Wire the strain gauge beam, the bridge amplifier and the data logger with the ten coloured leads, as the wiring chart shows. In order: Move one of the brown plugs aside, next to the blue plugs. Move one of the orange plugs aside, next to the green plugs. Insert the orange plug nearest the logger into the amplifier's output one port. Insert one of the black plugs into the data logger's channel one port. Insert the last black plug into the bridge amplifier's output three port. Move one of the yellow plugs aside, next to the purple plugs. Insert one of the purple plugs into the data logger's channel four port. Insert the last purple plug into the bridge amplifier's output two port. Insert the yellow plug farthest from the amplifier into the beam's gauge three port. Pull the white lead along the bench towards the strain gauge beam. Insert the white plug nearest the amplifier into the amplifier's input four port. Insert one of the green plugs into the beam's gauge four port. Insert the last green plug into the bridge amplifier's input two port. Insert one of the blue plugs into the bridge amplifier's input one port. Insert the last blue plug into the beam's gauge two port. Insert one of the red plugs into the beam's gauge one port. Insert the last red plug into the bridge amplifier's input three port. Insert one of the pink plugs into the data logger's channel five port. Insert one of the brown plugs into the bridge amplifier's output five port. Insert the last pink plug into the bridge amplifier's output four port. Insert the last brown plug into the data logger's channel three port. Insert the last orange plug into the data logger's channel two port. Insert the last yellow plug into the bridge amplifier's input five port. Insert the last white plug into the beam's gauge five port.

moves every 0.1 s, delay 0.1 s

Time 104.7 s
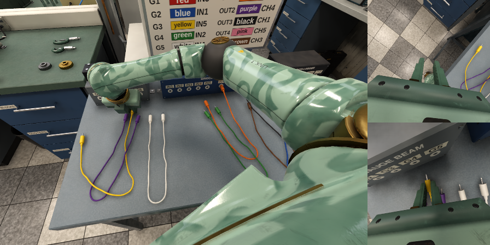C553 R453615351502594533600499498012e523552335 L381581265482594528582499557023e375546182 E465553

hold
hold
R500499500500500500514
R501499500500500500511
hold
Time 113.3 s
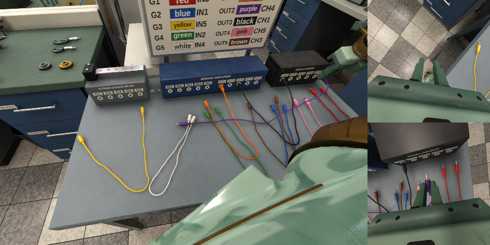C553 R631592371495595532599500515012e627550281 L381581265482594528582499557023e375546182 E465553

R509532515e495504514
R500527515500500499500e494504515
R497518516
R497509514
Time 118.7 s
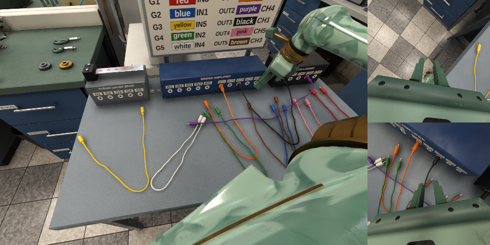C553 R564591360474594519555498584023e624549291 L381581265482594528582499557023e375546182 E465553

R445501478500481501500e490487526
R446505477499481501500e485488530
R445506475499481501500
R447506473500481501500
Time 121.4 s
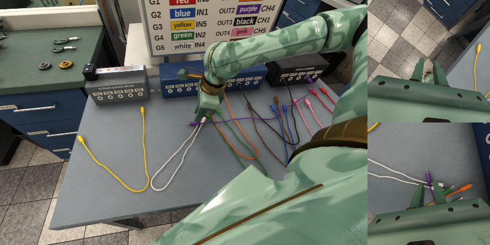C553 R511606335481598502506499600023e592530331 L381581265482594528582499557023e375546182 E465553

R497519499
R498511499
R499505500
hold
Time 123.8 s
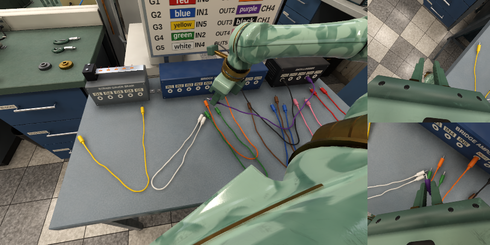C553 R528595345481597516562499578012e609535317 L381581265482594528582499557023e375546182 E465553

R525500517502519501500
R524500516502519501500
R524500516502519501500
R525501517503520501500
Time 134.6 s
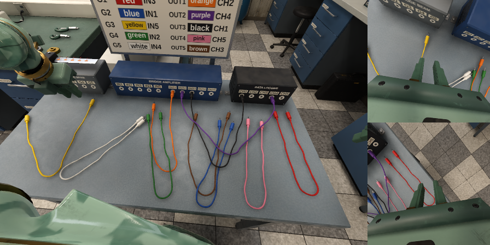C553 R610581296519594528584499446023e635525218 L410589342499594534600498508023e368528269 E519553

L443511493500487500500
L443510493500487500500
L445509492500487501500
L446508492500486501500
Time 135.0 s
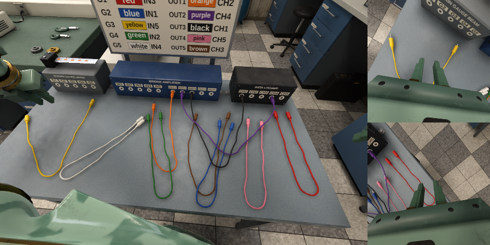C553 R610581296519594528584499446023e635525218 L385593339493594533596498527023e367522258 E519553

L450508493500487500500e499499488
L454508494501489500500
L462507495501491501500
L470506495500493501500
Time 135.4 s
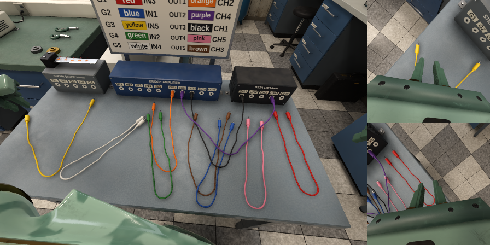C553 R610581296519594528584499446023e635525218 L365597337487594531590498544023e367521253 E519553

L480503497500495500500
L488501499500497500500
L494500500
hold
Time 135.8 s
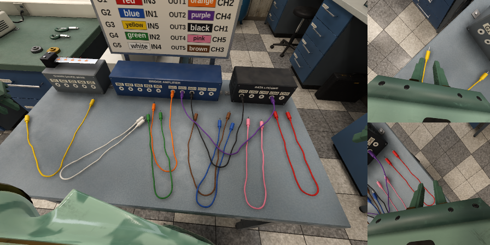C553 R610581296519594528584499446023e635525218 L357599336485594530587498550023e367521253 E519553

hold
hold
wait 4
L501505501
L500511503
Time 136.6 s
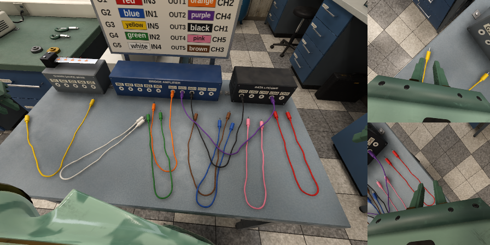C553 R610581296519594528584499446023e635525218 L357599336485594531587498549023e367521253 E519553

L498521505500501500500
L497528506
L496529505500501501500
L497525504
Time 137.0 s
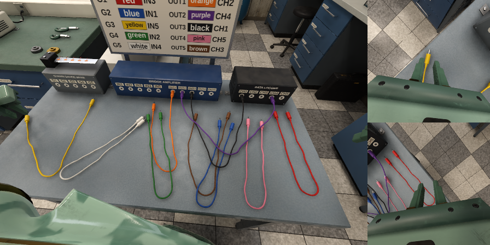C553 R610581296519594528584499446023e635525218 L356609338485594530587498549023e367524258 E519553

L498517502
L499509501
L500503500
hold
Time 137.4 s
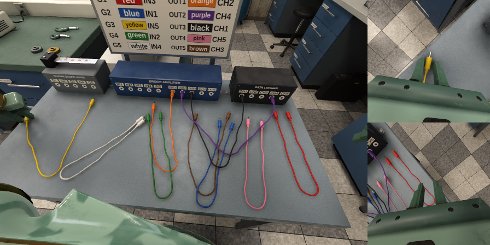C553 R610581296519594528584499446023e635525218 L355615339484594530588499548023e367527262 E519553

L500500500
L500500500500500500477
hold
hold
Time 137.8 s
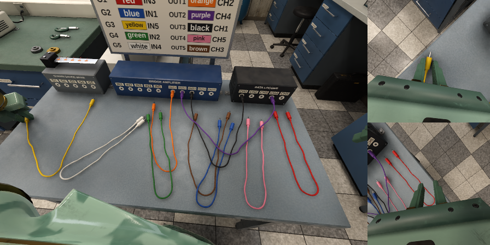C553 R610581296519594528584499446023e635525218 L355615339484594530588499548012e367527262 E519553

hold
L500498500
L500493499
L501486497
L503474495500502500500e499492485
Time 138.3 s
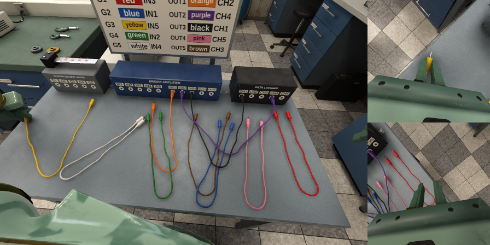C553 R610581296519594528584499446023e635525218 L356614339484594530588499548012e367527262 E519553

L506465494500505500500e499491479
L511464497500508500500
L518468502500511499500
L527479513500514499500
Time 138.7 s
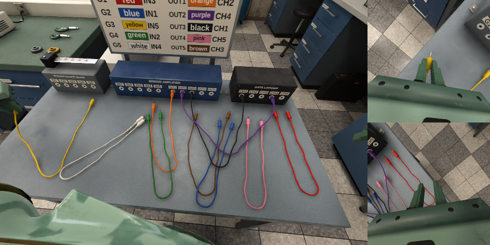C553 R610581296519594528584499446023e635525218 L358601337486594532591499542012e366523255 E519553

L536490523500516500500
L544495530500518500500
L546497532500518500500
L542501531500517500500
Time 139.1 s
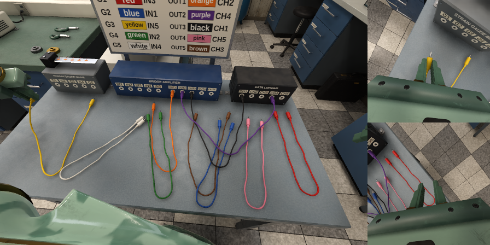C553 R610581296519594528584499446023e635525218 L375595347496594534599499517012e367524260 E519553

L536507529501516500500
L525516524501514500500
L514523518501511500500
L507522516500506500500
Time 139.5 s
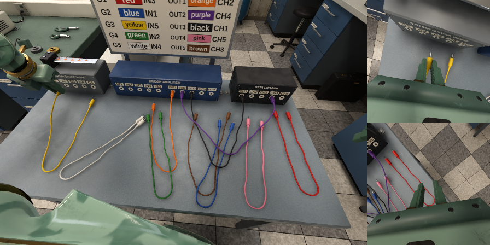C553 R610581296519594528584499446023e635525218 L388600359503594534600499494012e369531272 E519553

L503516515500502500500
L501509513
L500503510
L500500505
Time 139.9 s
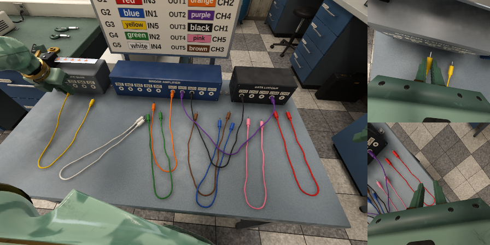C553 R610581296519594528584499446023e635525217 L389606365504594534600499491012e371536279 E519553

hold
hold
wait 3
L499500502
L499501506
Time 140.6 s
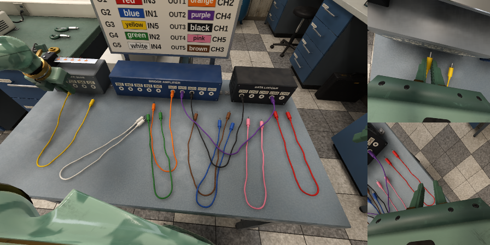C553 R610581296519594528584499446023e635525218 L389606366504594534600499491012e372537280 E519553

L500501510
L501500512
L501499513500500500500
L501499514
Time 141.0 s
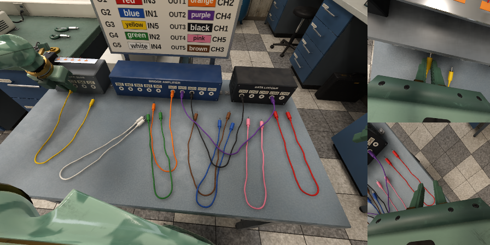C553 R610581296519594528584499446023e635525218 L389606369504594534600499491012e373539283 E519553

L500499511
L500499507
L499499501
L499499498
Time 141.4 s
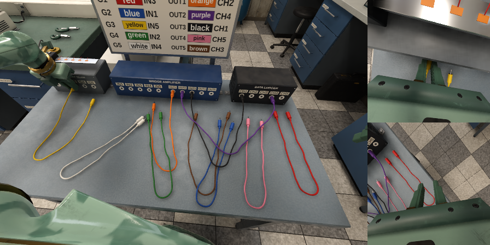C553 R610581296519594528584499446023e635525218 L389606372504595532600499490012e375541286 E519553

L499499497
hold
hold
L500498498500500500515
